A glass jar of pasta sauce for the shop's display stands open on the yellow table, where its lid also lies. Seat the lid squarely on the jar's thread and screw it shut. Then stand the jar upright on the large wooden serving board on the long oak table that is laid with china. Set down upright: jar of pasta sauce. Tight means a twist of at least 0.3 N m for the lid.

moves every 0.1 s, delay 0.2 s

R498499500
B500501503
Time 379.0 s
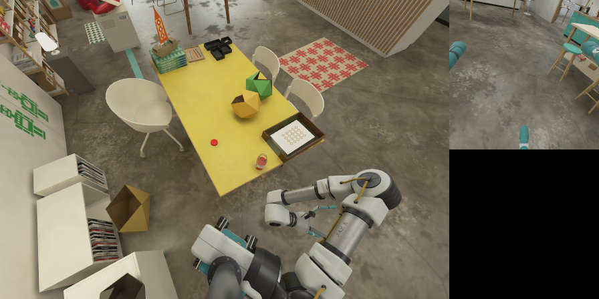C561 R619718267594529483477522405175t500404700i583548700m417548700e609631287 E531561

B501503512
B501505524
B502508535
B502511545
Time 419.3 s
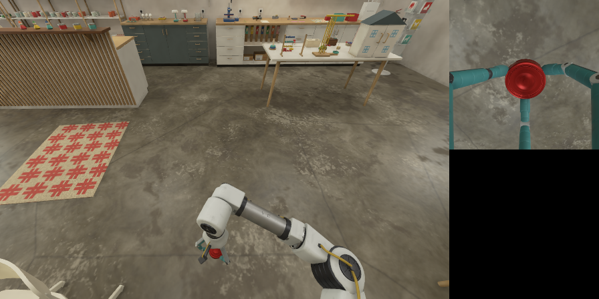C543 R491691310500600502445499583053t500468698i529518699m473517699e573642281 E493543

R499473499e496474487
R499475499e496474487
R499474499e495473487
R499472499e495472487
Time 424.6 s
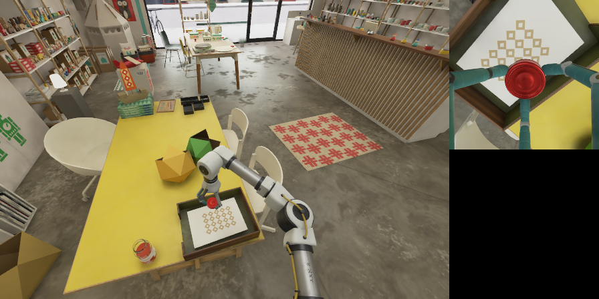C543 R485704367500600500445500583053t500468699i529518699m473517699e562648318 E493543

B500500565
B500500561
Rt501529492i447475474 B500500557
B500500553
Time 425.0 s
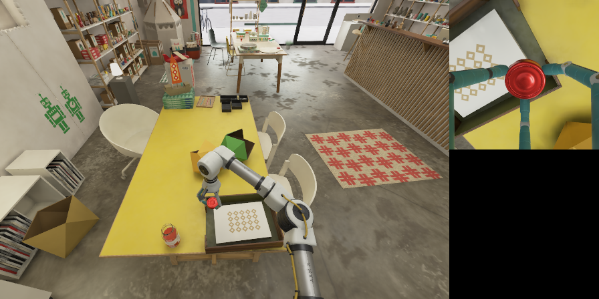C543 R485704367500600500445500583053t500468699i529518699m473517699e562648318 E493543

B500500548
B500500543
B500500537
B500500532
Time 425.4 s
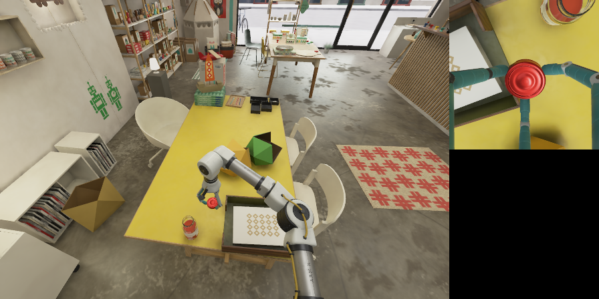C543 R485704367500600500445500583053t500468698i529518699m473517699e561648319 E493543

B500500527
B500500521
B500500515
B500500509
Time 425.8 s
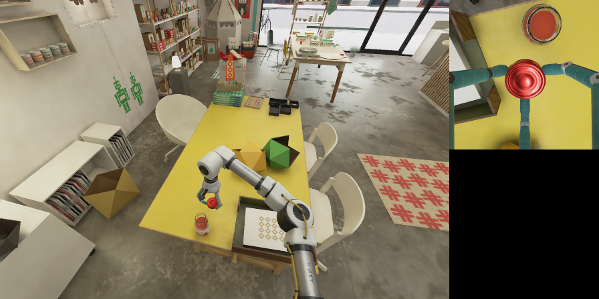C543 R485704367500600500445500583053t500468698i529518699m473517699e560648319 E493543

hold
hold
hold
R493504492498500502500
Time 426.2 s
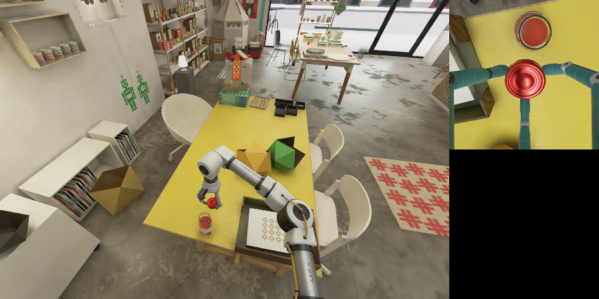C543 R485704367500600500445500583053t500468698i529518699m473517699e559648320 E493543

R486510484496500503500
R480517476494500505500
R477519472493500506500t501528493i446475474
R480519475494500505500
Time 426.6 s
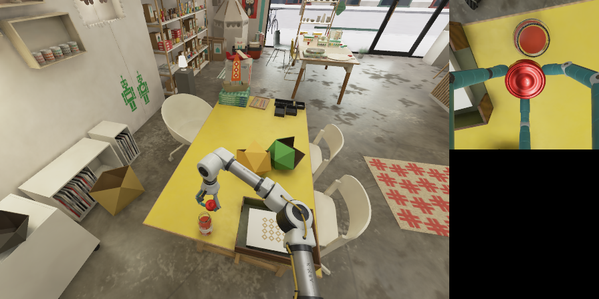C543 R482706364498600497445501583053t500468698i529518699m473517699e559650320 E493543

R486516482496500504500
R491511489
R495505493
R496501495499500500500
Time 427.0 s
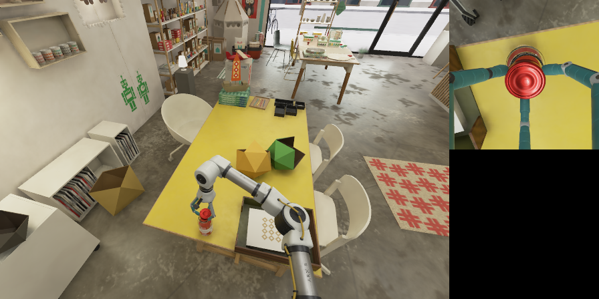C543 R476713356492599491445503583053t500468699i529518699m473517699e559656320 E493543

R496500496
R497500496502500498500
R497501496506500495500
R497501496508500494500
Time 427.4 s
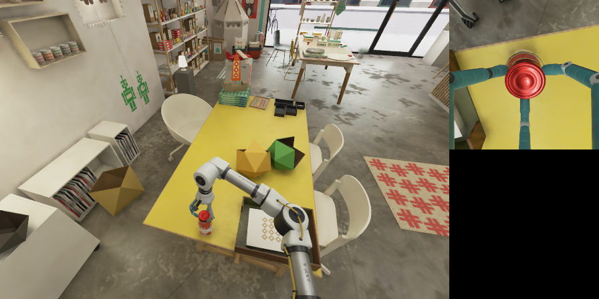C543 R474714355492599490445504583053t500468699i529518699m473517699e558657320 E493543

R497502496508500493500
R498505497506500495500
R499506499t501528493m553479476
hold
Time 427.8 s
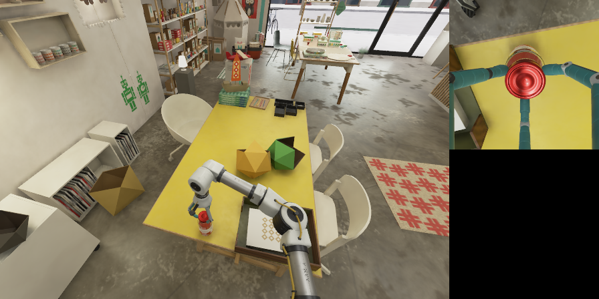C543 R474715354499600499445500583053t500468699i529518699m473517699e557655321 E493543

R500502499
hold
hold
R500502499499511500500
R500503499499524500500
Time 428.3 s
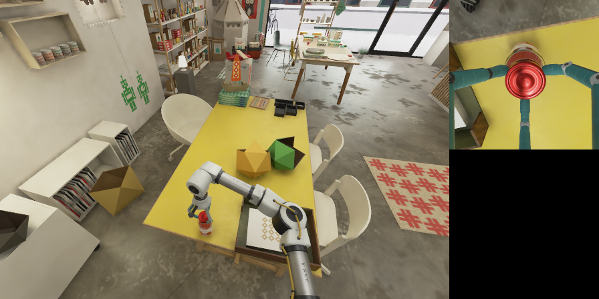C543 R474716355500600501445499583053t500468699i529519699m473517699e556655321 E493543

R500503499500541500500
R499503498500552500500
R499503498500560500500
R499503498500562500500
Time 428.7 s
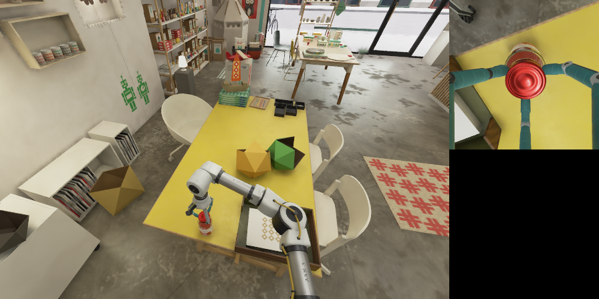C543 R474716355500600500466500594053t500469699i530518699m474518699e556655321 E493543

R499503499500563500500
R500503499500563501500t501527493i445476474
R500503499499564501500
R500503499499564501500
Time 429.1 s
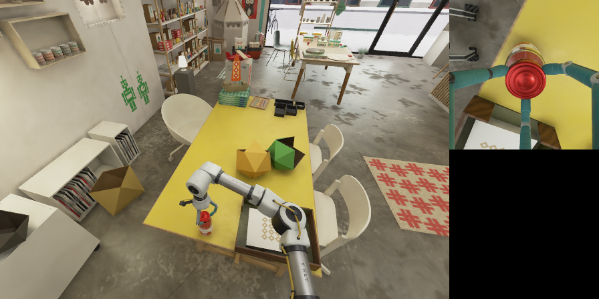C543 R474716355500600501536499593053t500468699i530518699m474518699e556655321 E493543

R499503499499564500500
R499503499500563500500
R499503499500563500500
R500503499500563500500
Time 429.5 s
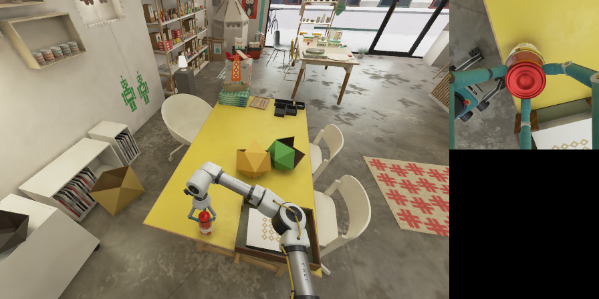C543 R474717355500600500590500543053t500468699i530518699m474518699e556656321 E493543

R500503499499563500500
R500503499499564500500t501527493i444477474m551478477
R500503499500564500500
R500503499500564500500
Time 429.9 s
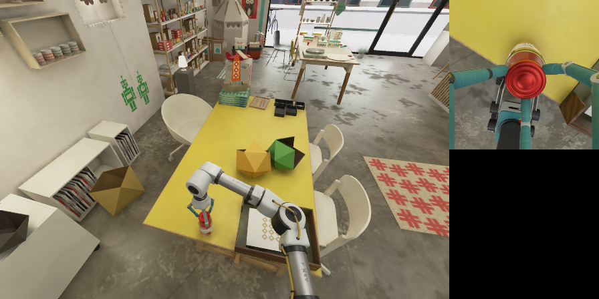C543 R474717355500600500595500470053t500468699i530518699m474518699e555656321 E493543

R499503499500563500500
R499503499500563501500
R499503499500563501500
R499503499500563501500
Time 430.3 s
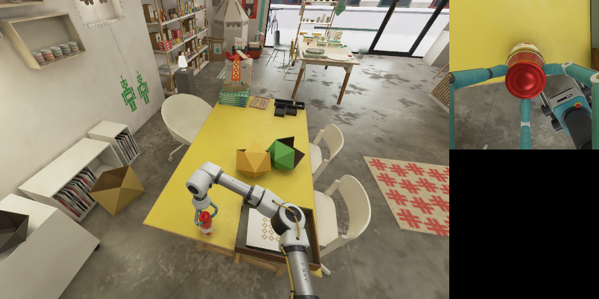C543 R474717355500600500549500413053t500468699i530518699m474518699e555656321 E493543

R499503499499563500500
R499503499499562500500t501527493i444478474m551477477
R499503499500554500500t501527493
R499503499500543500500t501527493
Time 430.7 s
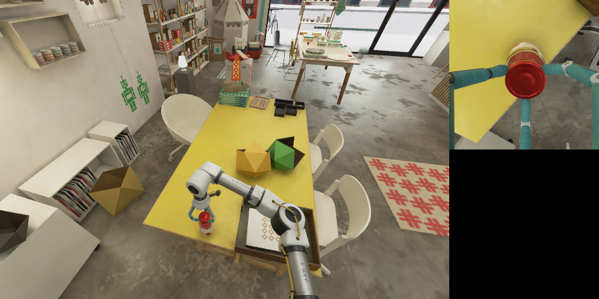C543 R474717355500600500477500403053t500468699i530518699m474518699e555657321 E493543

R499503499500527500500t501527493
Rt501527493
Rt501527493
R499503500500502500500t501527493
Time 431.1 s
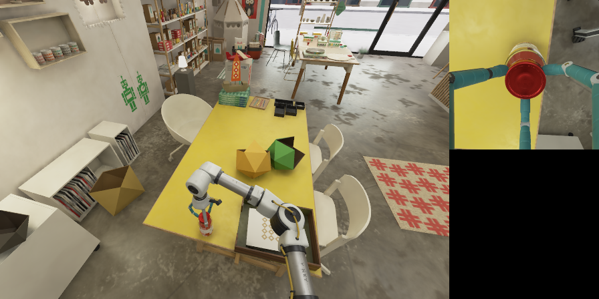C543 R474717355501600500430500429053t500468699i529519698m473518699e554657321 E493543

Rt501527493
Rt501527493
R499502500t501514497i470488491m527488492
R499500500t500499500i500500501m500500501
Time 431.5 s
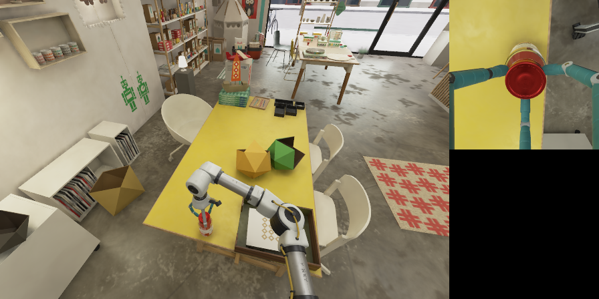C543 R474717355500600500427500432053t500468699i529519699m473518699e554657321 E493543

R499499499i501500500m499500500
R500499498t500498500i501501500m499501500
R500501497500497500500i499500500
R500506497500492500500i499501500m500501500
R500513498500486500500t500494500i504503500m494503500
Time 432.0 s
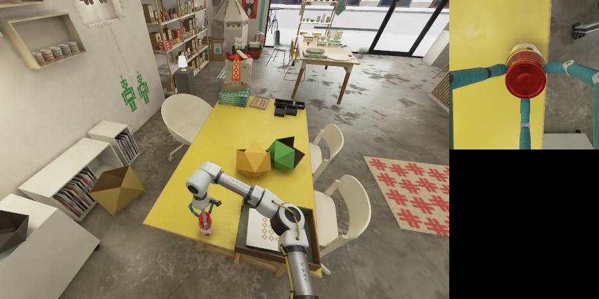C543 R474717355501600500427500432058t500466699i532520699m471519699e555657321 E493543

R500518499500482500500t500486500i510505500m487506500
R500521499500479500500t500492500i505502500m492502500
R499522499500478500500t500493500i507503500m493503500
R499522498501478500500
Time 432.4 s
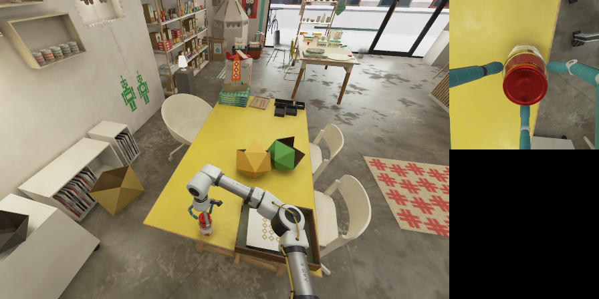C543 R474722354500600500439500421076t500456699i538523699m463523699e556659321 E493543

R499522499501478500500t500492501i509504501m493504501
R500521499500477500500t500496501i505502501m496502501
R500522499500477500500t500492500i508504500m493504500
R499522499500477500500t500497500i503502500m497501500
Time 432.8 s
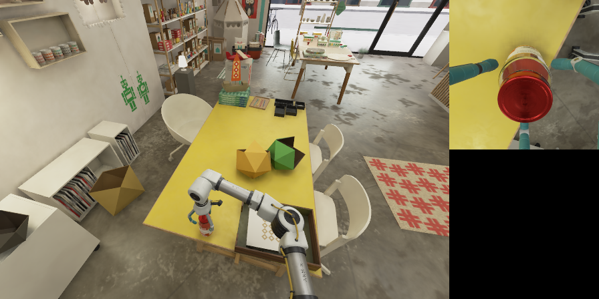C543 R474730354500600500463500407089t500449699i545526700m456526700e556663321 E493543

R499522499500478500500t500492500i507504500m493504500
R499522499500478500500t500496500i503502500m496502500
R499522499500478500500t500491500i507504500m492504500
R499521499501478500500t500496500i504502500m496502500
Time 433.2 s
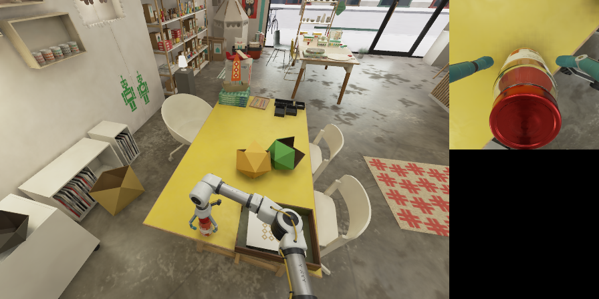C543 R474738354500600500490500401104t500442700i551530700m450529700e557667320 E493543

R499521499501480500500t500492500i508504500m493504500
R499519499500484500500t500489500i510506500m491506500
R500517499500490500500t500484500i514508500m487508500
R500515499500495500500t500487500m488507499
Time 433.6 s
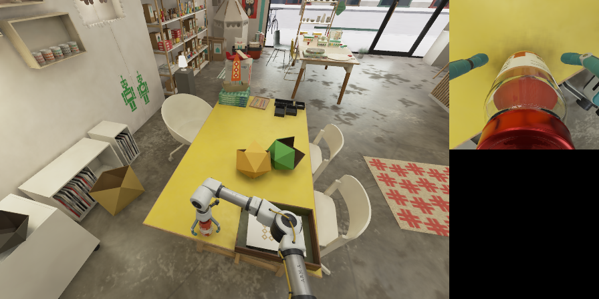C543 R474746354500600500515500401120t500434700i558534700m443533700e556670320 E493543

R499514498
R499514499
R500516499i500500499
R500517500500504500500
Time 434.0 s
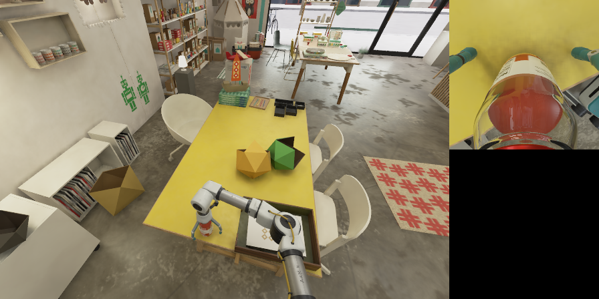C543 R474750354500600500522500402149t500419700i570541700m430541699e556673320 E493543

R501516500500510499500
R501516500500516499500
R501516500500520498500m500500501
R501516500500521498500
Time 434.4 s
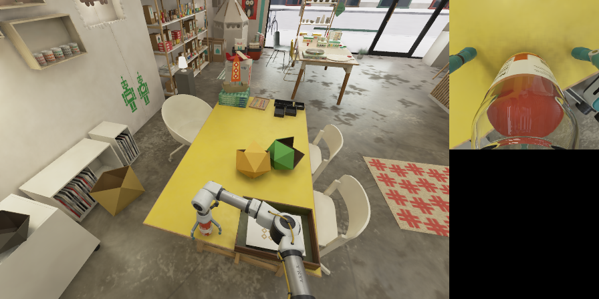C543 R473751356499600500515500401149t500419700i570541699m430541699e556674321 E493543

R501516500499522498500
R501515500499522498500
R502515500499523498500
R502515500499523498500
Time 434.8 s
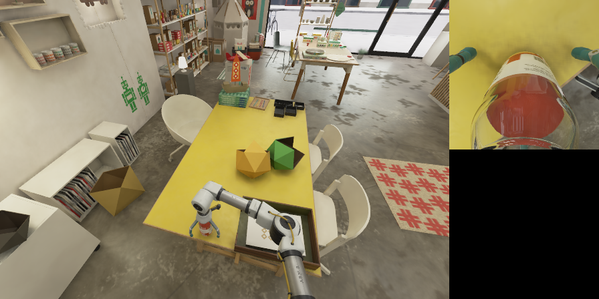C543 R473751356498600500492500400150t500419700i570541699m430541700e556675322 E493543

R502515500499522498500
R502515500499522498500i500500501
R502515500499522498500m500499499
R502515500499519498500
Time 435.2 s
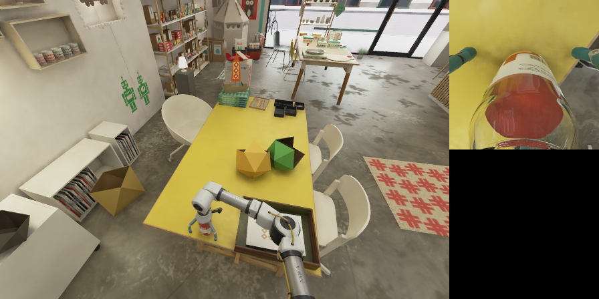C543 R473751356498600501468500405150t500419699i570541699m430541700e556676321 E493543

hold
hold
R503515499499503498500
hold
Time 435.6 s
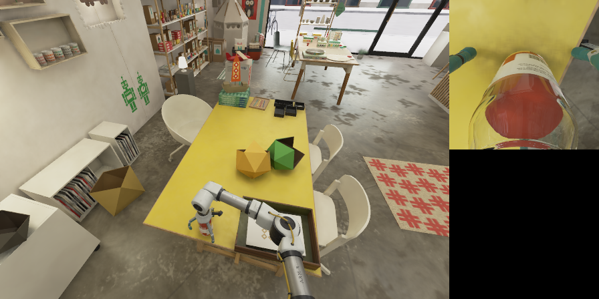C543 R473751356498600501451500413150t500419699i570541700m430540699e556676321 E493543

Ri500500499
R502513500
R502505500
R502495499500502499500t500507501i492495502m510494502
R502486498505502501500t500509501i490494502m512493502
R502478496510502505500
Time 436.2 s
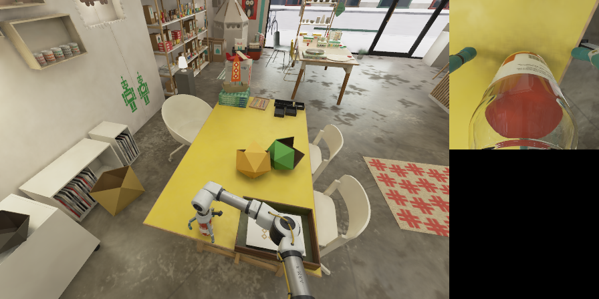C543 R473751356498600501451500413150t500419699i570540699m430540699e556676321 E493543

R502473494514501508500t500507500i493496500m506497500
R503475493515501509500t500507500i492496500m507496500
R502478494516500510500t500508500i491495500m509495500
R501479494516500510500t500500499i502501499m499500499
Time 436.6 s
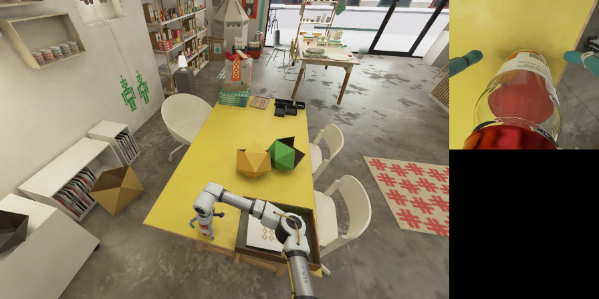C543 R474745354494599510450506414126t500428700i560534701m442534701e563673319 E493543

R501480494515500509500t500503499i500500499m501499499e529492494
R501482494514500508500t500508500i496498499m504497499
R500488496509500505500t500512500i492495499m509495499
Rt500511500i491495500m504498500
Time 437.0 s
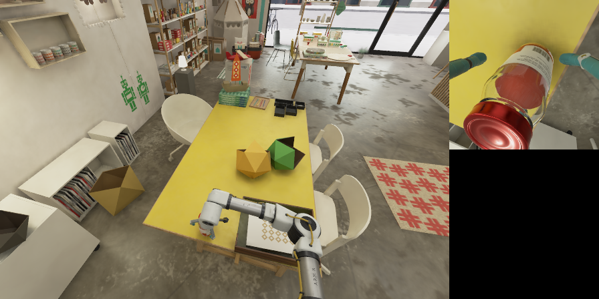C543 R474737354483594529448517416117t500433700i556532700m445531700e573670317 E493543

R499498499501500501500t500504500i496498500m504498500
Rt500505500i493496500m508496500
Rt500517498i478487497m525486497
Rt500505500i497498500m502499500
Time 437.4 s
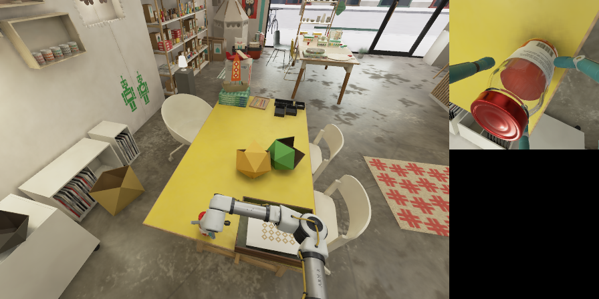C543 R474734354479591537447521418095t500447700i547527700m452527700e577669316 E493543

Rt500505500i501500500m500500501
Rt500512499i484491498m515491498
Rt500529494i463479491m537479490
Rt500542488i447469480m551470479
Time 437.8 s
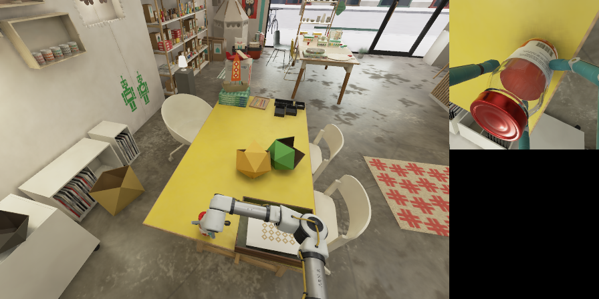C543 R474734354479591537447521418080t500454699i541524699m461522699e577669316 E493543

hold
Ri449468481
Ri450467481m548470480
Ri450466481
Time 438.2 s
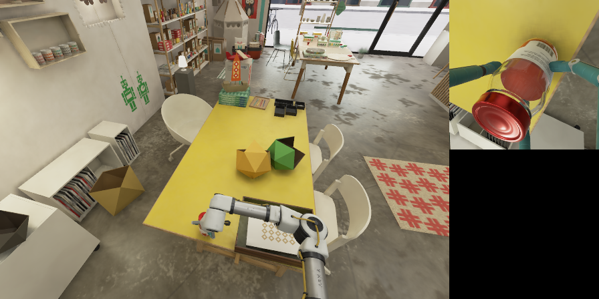C543 R474734354479591536447520418071t500458698i538524699m467521699e577669316 E493543

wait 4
R499500500
hold
Ri450465481
hold
hold
R499490499
R499478499
R500463499i451464481m547469480
R502450496
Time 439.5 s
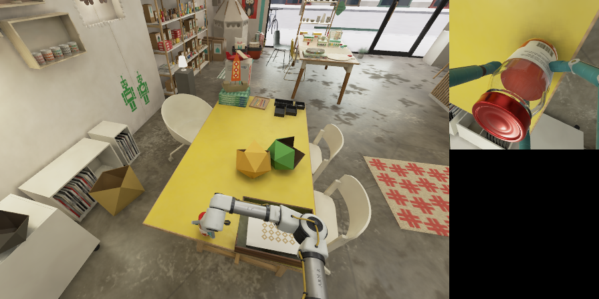C543 R474734354479591536447520417071t500458698i538524699m467521699e577669316 E493543

R508444491501501500500
R515445486i449466480m544467480
R524452480501502500500
R532461475500503500500
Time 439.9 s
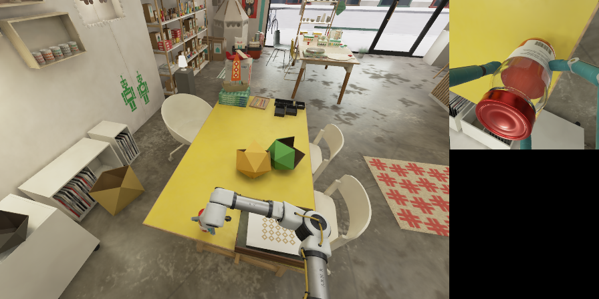C543 R475720353479591537447521418070t500458698i539522699m469522699e578662316 E493543

R538471471500504500500e535485485
R542478468500504499500e539487482
R543483467500504499500i450466480m543466480
R544486466500504499500
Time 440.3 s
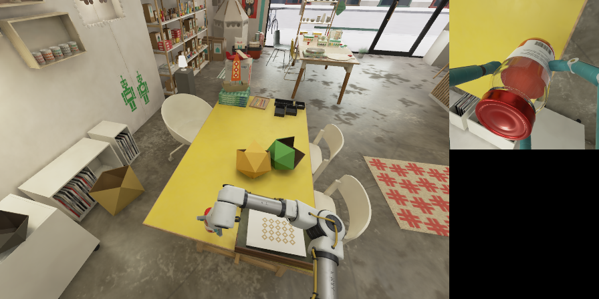C543 R485706345480590538444521420070t500458698i538522699m469521699e587655312 E493543

R544487466500504500500
R544487467500504500500
R543487467499504499500
R541487468499504499500
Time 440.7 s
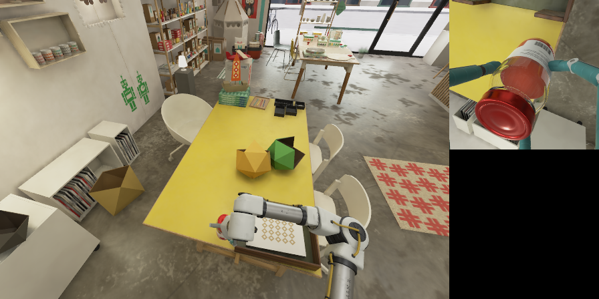C543 R500702334482590539440521423070t500457698i538522699m468520699e600653305 E493543

R535489472
R527490477500502499500i451466481m542467481
R516493486
R507495493
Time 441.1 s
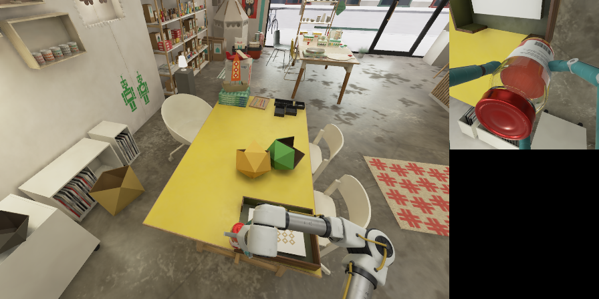C543 R514698324483590539437521425070t500457698i538522699m468520699e612652295 E493543

hold
R499497498
hold
hold
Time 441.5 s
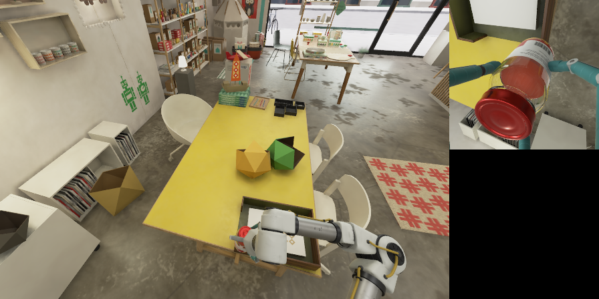C543 R519697321484591539436521426070t500457698i537522699m468520699e615652292 E493543

hold
hold
R499496498i453466481m541467482
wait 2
B500498500
B499493499
B497486496
